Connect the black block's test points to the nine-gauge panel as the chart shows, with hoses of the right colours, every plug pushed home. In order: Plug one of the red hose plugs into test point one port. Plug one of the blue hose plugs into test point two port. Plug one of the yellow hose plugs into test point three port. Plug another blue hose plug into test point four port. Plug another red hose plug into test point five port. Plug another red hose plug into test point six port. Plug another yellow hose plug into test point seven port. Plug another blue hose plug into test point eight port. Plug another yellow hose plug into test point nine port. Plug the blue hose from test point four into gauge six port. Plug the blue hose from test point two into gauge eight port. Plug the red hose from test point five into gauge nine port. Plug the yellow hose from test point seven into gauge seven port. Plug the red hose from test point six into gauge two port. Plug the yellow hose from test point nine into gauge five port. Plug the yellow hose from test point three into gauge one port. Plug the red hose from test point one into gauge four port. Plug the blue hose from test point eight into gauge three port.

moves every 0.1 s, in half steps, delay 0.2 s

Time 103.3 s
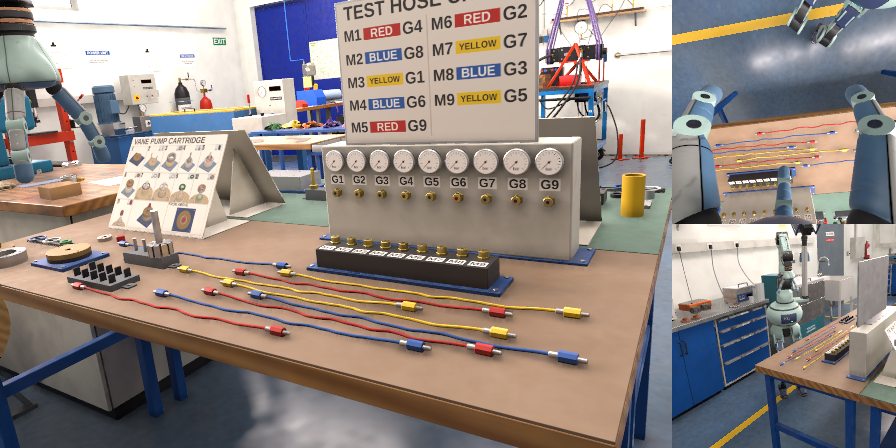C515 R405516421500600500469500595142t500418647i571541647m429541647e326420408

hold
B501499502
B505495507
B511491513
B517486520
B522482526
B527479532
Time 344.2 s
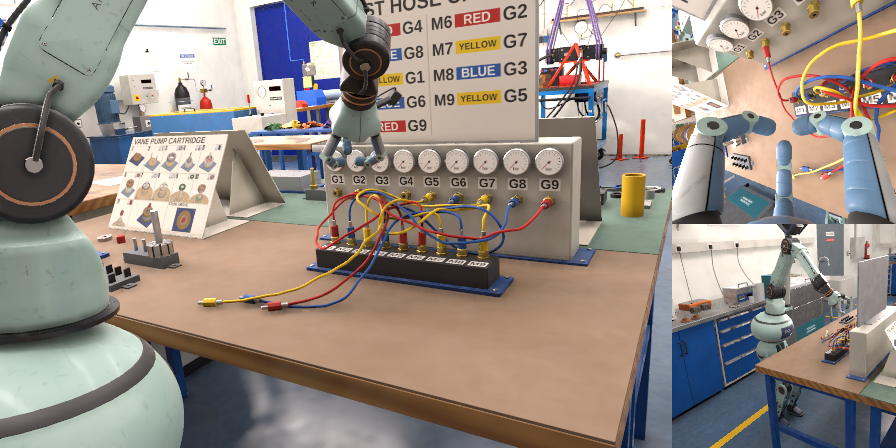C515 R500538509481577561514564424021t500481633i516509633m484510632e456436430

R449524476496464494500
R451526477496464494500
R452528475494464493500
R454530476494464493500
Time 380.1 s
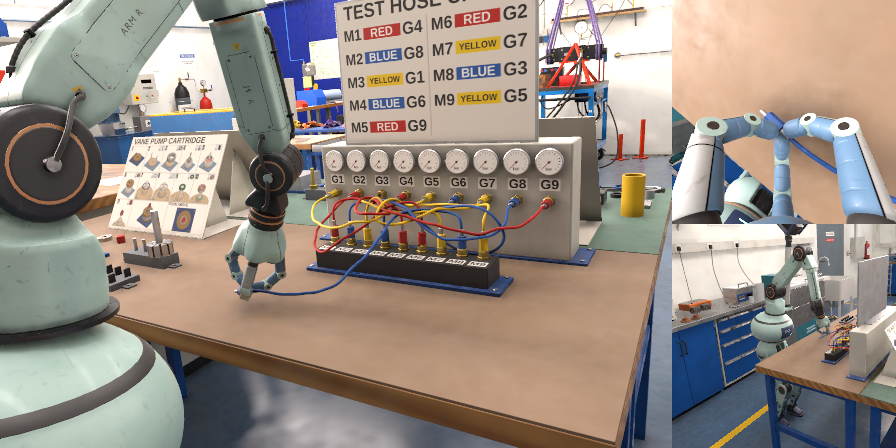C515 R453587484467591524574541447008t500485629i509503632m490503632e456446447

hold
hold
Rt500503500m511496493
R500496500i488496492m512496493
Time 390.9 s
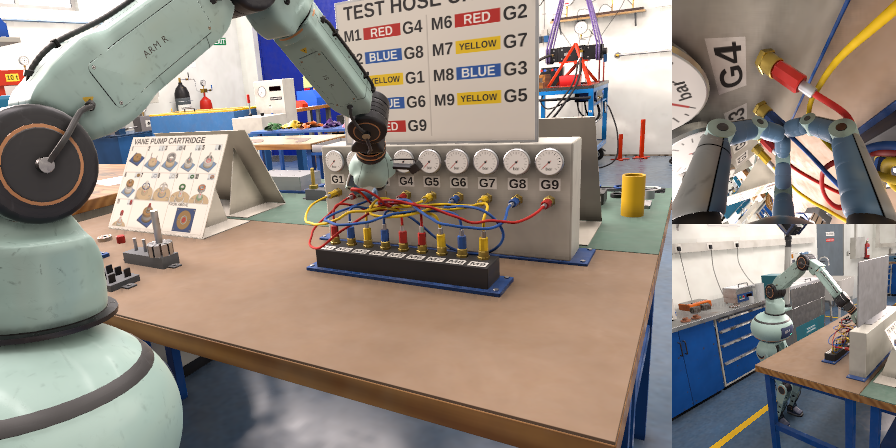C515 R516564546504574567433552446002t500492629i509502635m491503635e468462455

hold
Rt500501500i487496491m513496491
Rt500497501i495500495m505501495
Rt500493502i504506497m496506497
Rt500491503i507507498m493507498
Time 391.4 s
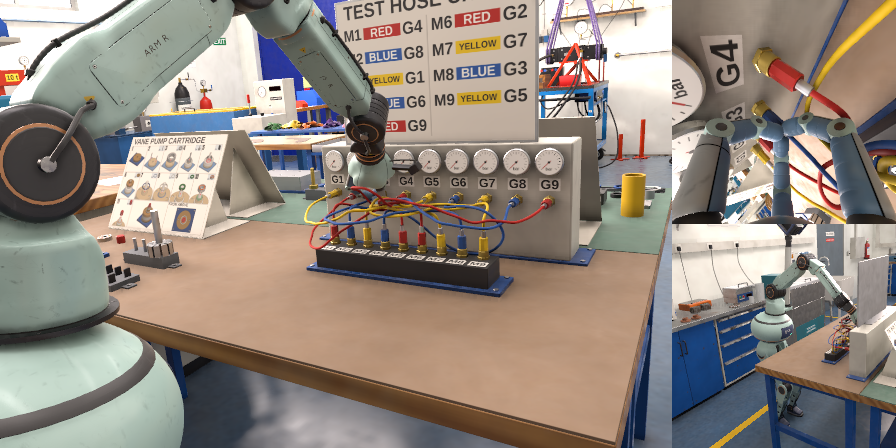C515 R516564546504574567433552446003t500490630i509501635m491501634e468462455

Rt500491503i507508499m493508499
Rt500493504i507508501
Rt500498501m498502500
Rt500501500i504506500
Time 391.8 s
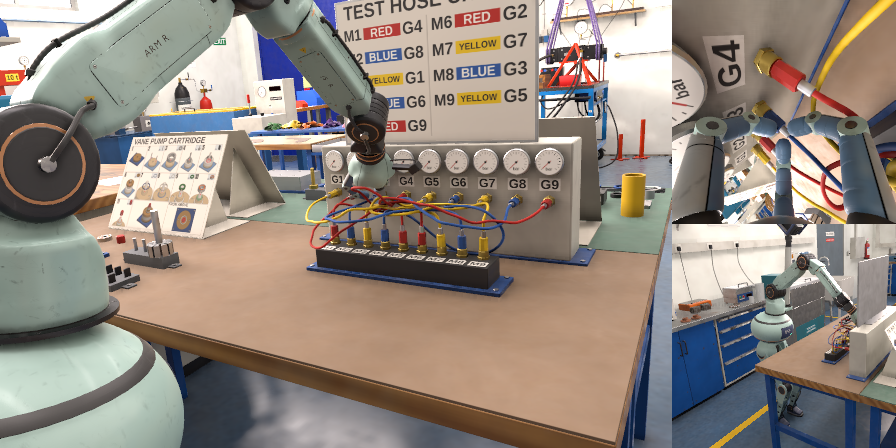C515 R516564546504574567434552446020t500481633i515507632m484509632e468462455

Ri503505501
Ri502505501
R500490491
R500470480t500501500i501504501
R499446464i501503501
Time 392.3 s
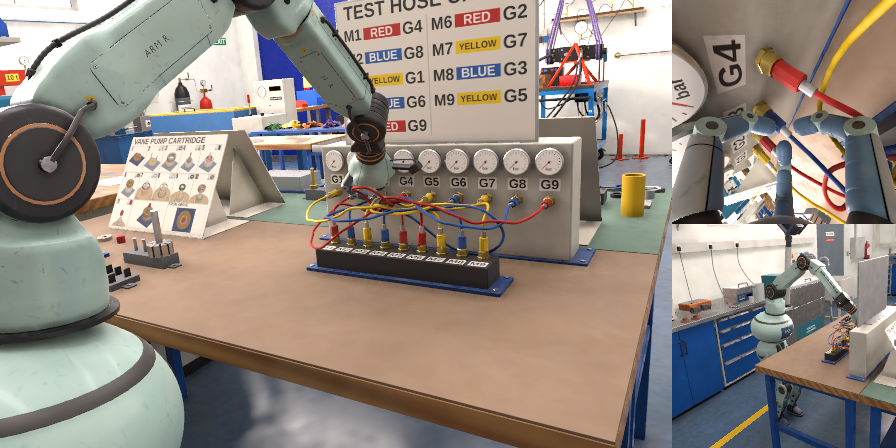C515 R516564546504574567434552446023t500481633i517511632m484510632e468462454

R496432452i500501501
R487426443i498497500
R479428435i498496500
R473428430
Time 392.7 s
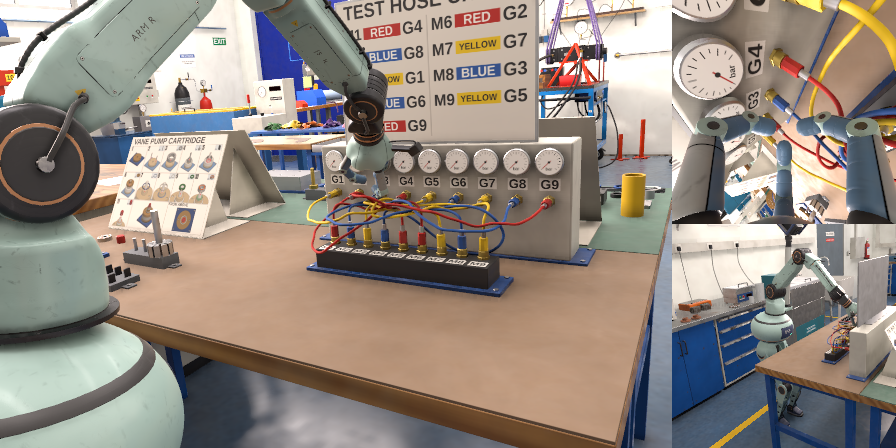C515 R514550536504574567433552447023t500482633i518513633m483510632e463450446

R471432429
R471436425
R471444420
R471454414
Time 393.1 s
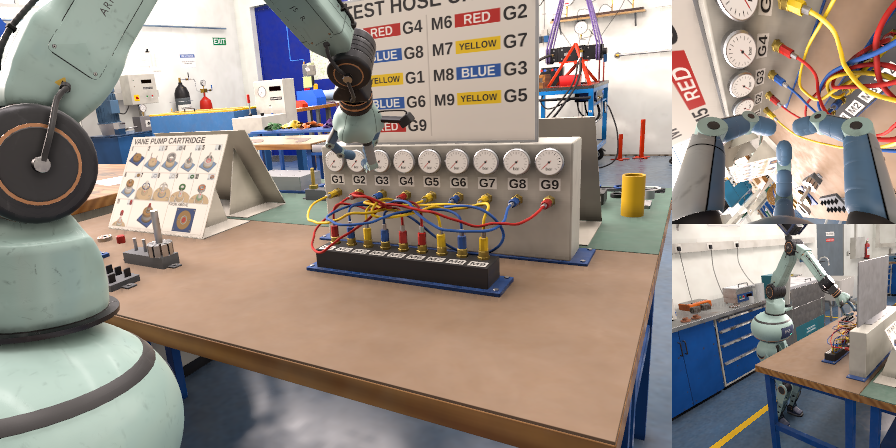C515 R508535520504574567433552447021t500482633i516510633m483510632e453436433

R476462409
R478470404
R480478400
R485484405
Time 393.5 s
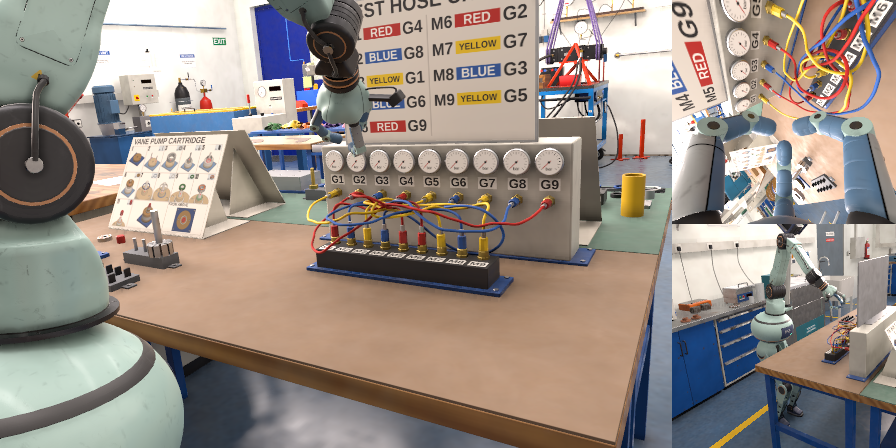C515 R503526500504574568433553447021t500482633i516510633m483510632e443427420

R486486406
R488490417
R489494433
R494498455
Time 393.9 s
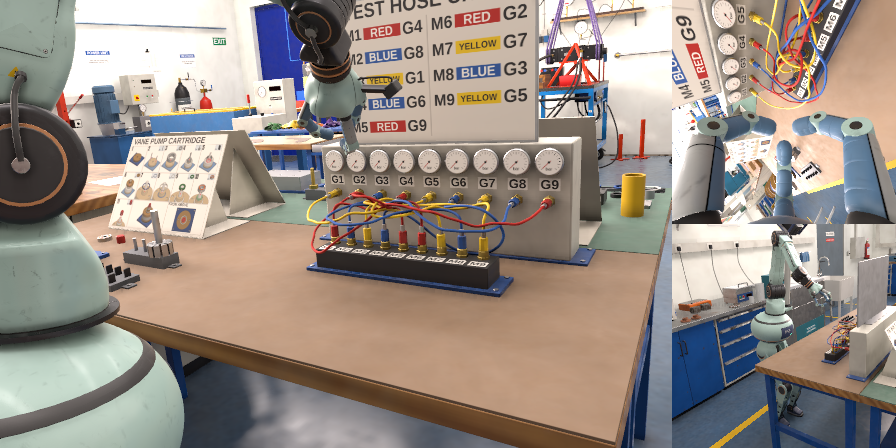C515 R500523481504574568433553447021t500482633i516510633m483510632e434423411

R498500481
hold
hold
hold
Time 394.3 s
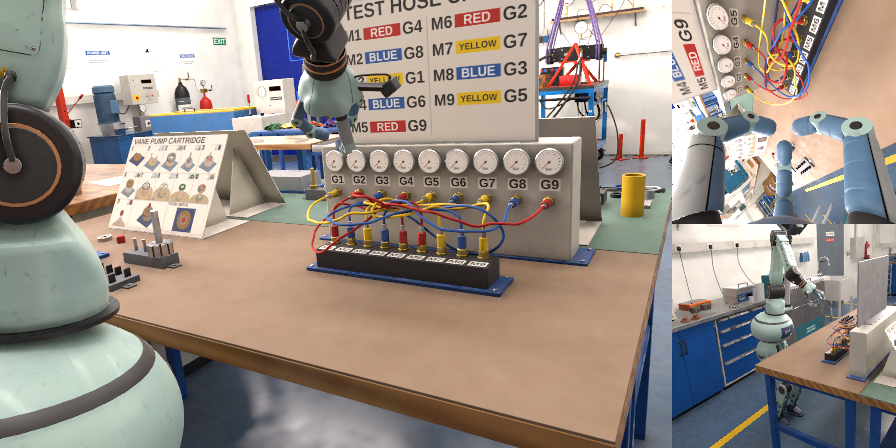C515 R499523475504574567433552447021t500482633i516510633m483510632e432422410

hold
hold
hold
hold
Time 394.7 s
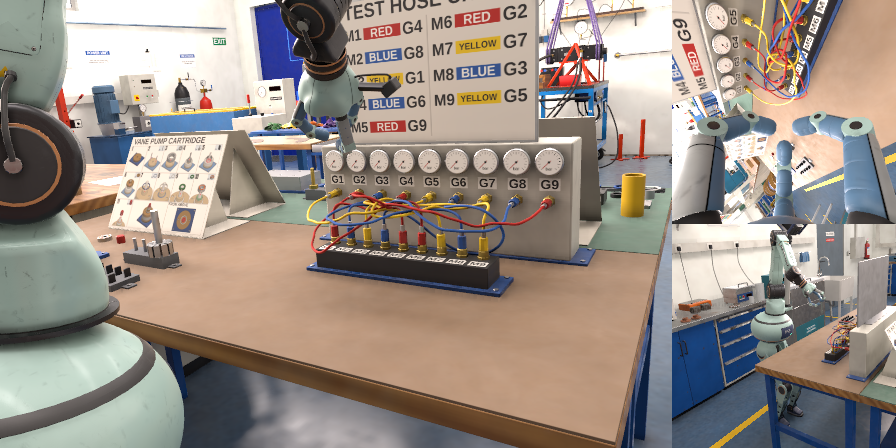C515 R499523475504574567433552446021t500482633i516510633m483510632e432422410

hold
hold
hold
hold
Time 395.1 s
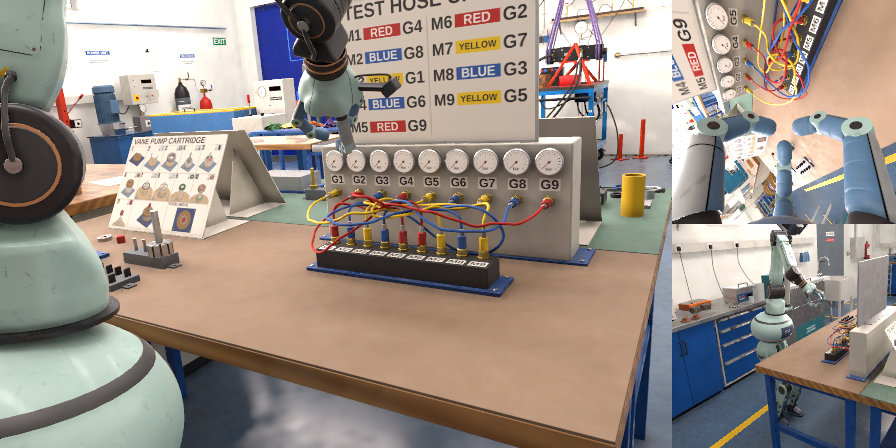C515 R499523475504574567433552446021t500482633i516510633m483510632e432422410

done
